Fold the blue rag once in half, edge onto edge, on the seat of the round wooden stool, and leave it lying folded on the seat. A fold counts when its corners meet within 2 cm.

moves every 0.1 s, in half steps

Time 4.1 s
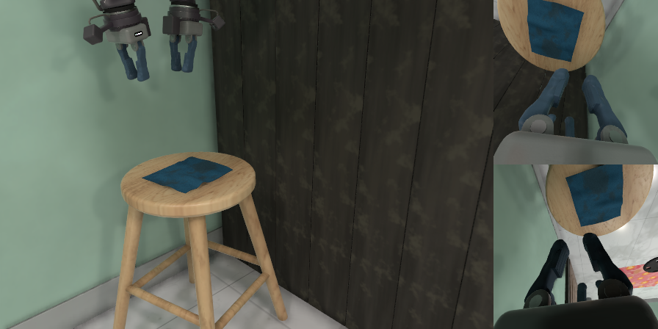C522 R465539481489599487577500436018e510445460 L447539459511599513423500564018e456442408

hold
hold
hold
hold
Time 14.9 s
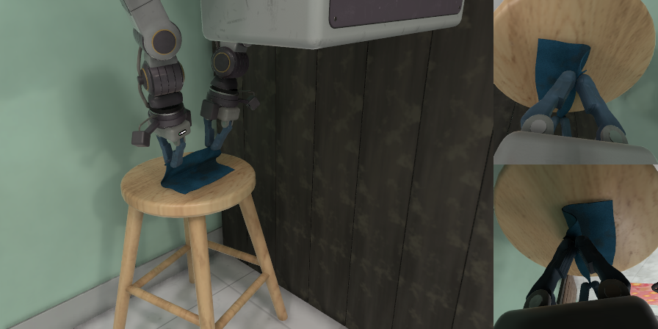C522 R482579467475597498577519439000e509468456 L464580445497597525423482562002e453472406

hold
hold
hold
hold
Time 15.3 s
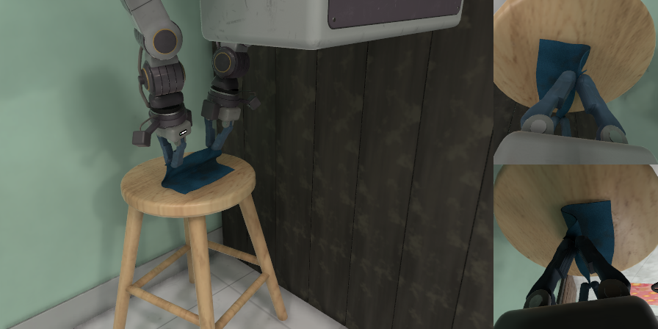C522 R482579467475597498577518439000e509468457 L464580445497597524423482562002e453472406

R500502500 L502502500
R500502498 L502504500
hold
hold
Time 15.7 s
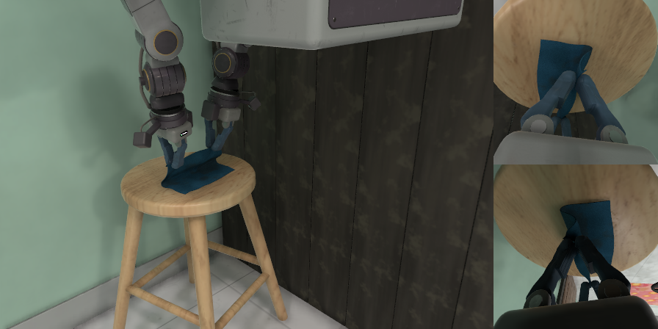C522 R482580466475597498577518439000e509468456 L464580444497597524423482562002e453473406

hold
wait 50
R517514487503500503500e505506513 L517512485505500505500e496516499
R530528474506500509500e513516526 L530524474508498508500e487532499
R536544470509500510500e515536535 L536542470509498510500e490554501
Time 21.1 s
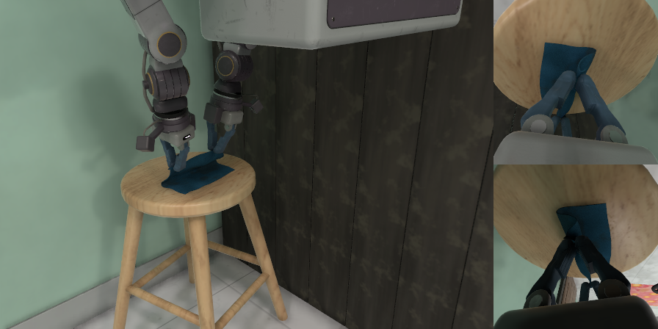C522 R483582465473596499576521439000e510469458 L466582443495596527424479561002e452475406

R529550476506498509530e515546533 L527550477506498509528e493562498
R514538488497498497500e510536522 L514538488497500497500e488544495
R503516497487500483500 L503516497485500483500e481520488
R499502502487500481500 L496500501485500481500
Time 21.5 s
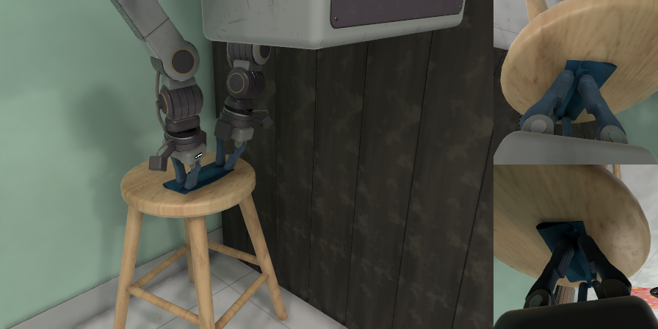C522 R487589462474596499577520440011e511475463 L470588440495597526423480560011e450483405

hold
hold
hold
hold
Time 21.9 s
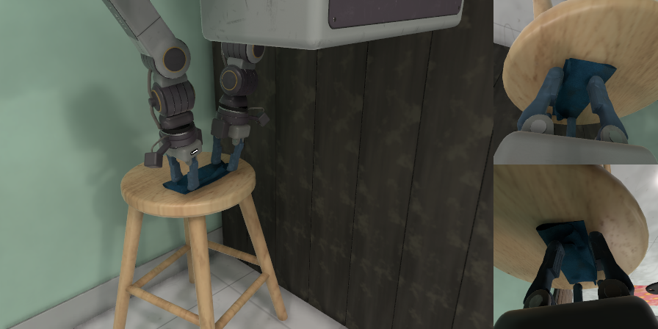C522 R487588462479598495578514439031e511475463 L470588440500598522422486561030e449483405

L500500500
hold
hold
hold
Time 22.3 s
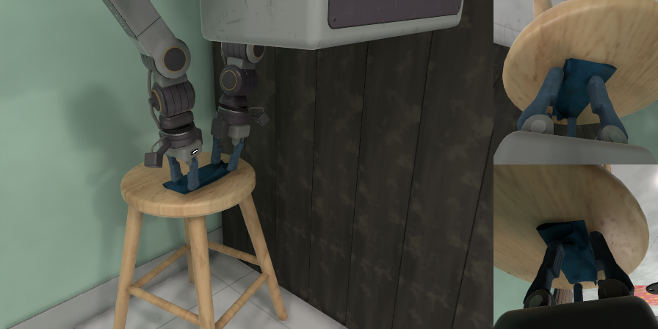C522 R487588462479598495578514439031e511475463 L470588440500598522422486561030e449483405

hold
R503506495489500488500 L505506497491500488500
R510510491482500478500 L510510491482500478500
R517510485482500480500 L517510485484500479500
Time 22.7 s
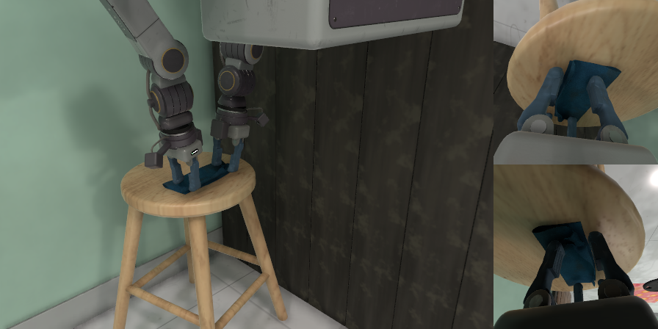C522 R488589461484598490579506438031e512476463 L471589439506598517422494562030e448484404

R524504481491500488500 L522504482
R533502475 L531502476
R538500472 L536502472
R538500470 L538500470
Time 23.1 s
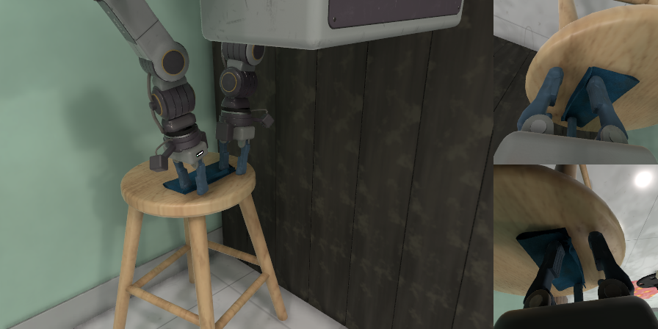C522 R493590457489598486579500438031e512476463 L475590435511598514421500562030e448484404

R536494470500500500510 L536494470500500500510
R534478471 L534478471
R530458474500500500540 L529456470500500500540
R522432480500500500540 L518432473500500498540
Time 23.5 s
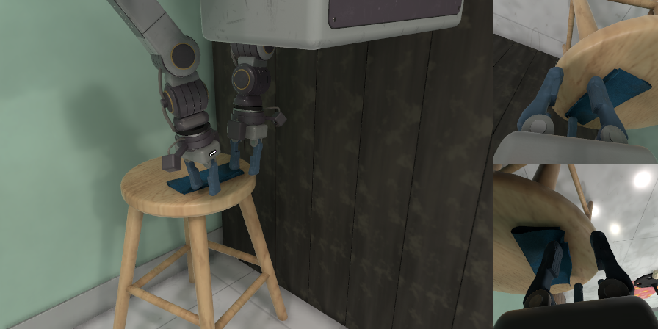C522 R499586452489598486579500438038e512471462 L481586430510598514421499562030e448481404

R513414484 L504414476498500500540
R504408491 L495410481498500500540e481422476
R500416494 L492416485498500500540e480430472
R499444496 L494444491500500498540e484454477
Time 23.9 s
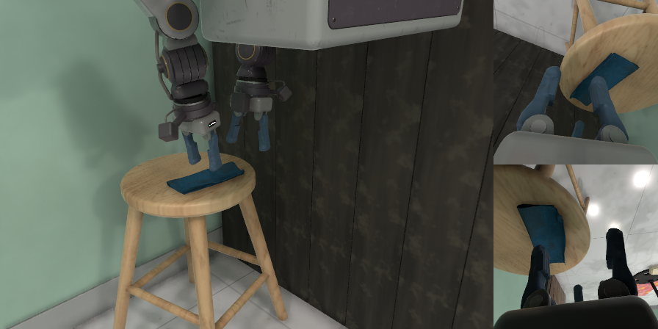C522 R501571450489598487579501438072e515456459 L482571426510599514421500562039e446468401

L497472497e495474489
Le500494498
hold
hold
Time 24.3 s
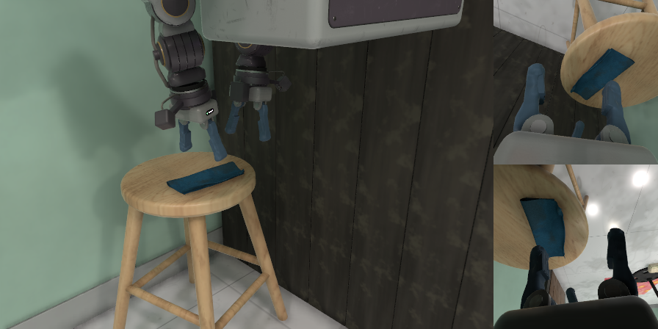C522 R500568450489598486579500438072e516453458 L481568425511598514421500562072e445465399

hold
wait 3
R498498500 L498498500
hold
hold
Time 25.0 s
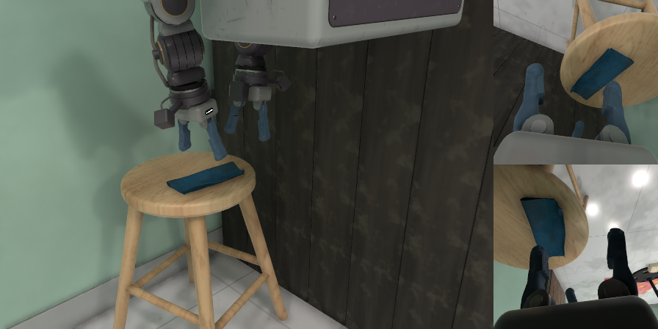C522 R500568450489598486579500438072e516453458 L481567426511598514421500562072e445465399

hold
hold
R497514505506510507460
R492530510514520513460
R490548511519526518460e481548507
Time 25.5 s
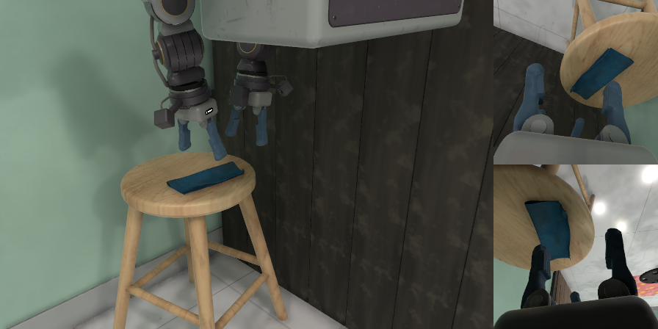C522 R499571451484598492574506433063e515455459 L481567426511598514421500562072e445465399

R488558511521528519460e484564517
R488568511522528521465e488580526
R489572513520526522500
R490566511514518515500
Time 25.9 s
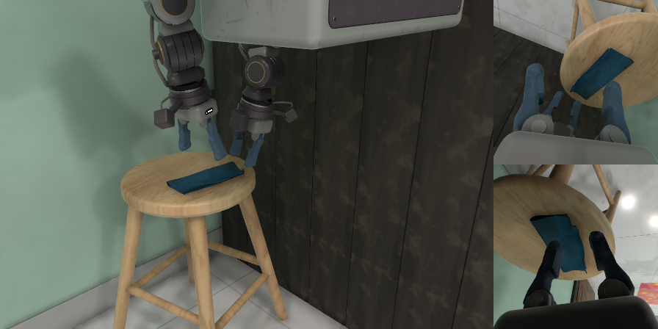C522 R497583453472596507561523424028e512468462 L481567426511598514421500562072e445465399

R494552508508510508489
R496536507
R496524507502502500492
R497514505500500500500
